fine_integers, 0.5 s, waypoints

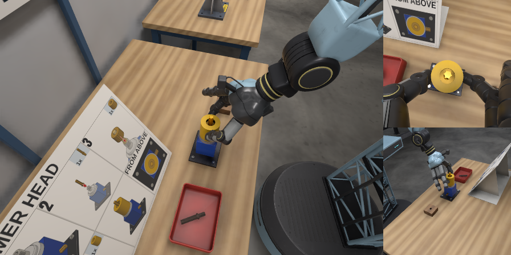R 649 -26 137, 57 -3 -82, -5 -100 0, 45, tips 0 -36 175, 30 107 171, 0 33 177, -30 97 176. Camera 696 323 618, 2 -57 -82, -100 -6 2
64866,-2628,13690,29813,-707,9325,4491,0,-3560,17490,3034,10665,17120,0,3261,17720,-3034,9727,17568

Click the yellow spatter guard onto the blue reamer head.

64840,-2636,14042,29818,-709,9325,4756,0,-3676,17496,3034,10641,17101,0,3416,17775,-3034,9766,17548
